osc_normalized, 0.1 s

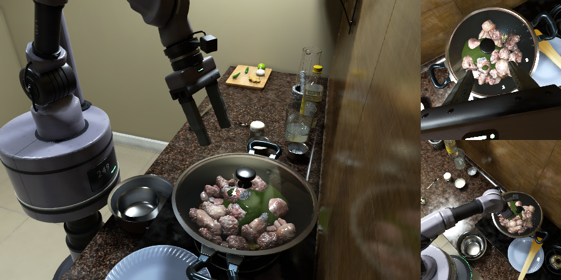R 580 -135 405, 41 -10 -91, -24 -97 0, 70. Camera 754 -688 764, -26 79 -55, 95 32 1

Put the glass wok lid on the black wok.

done
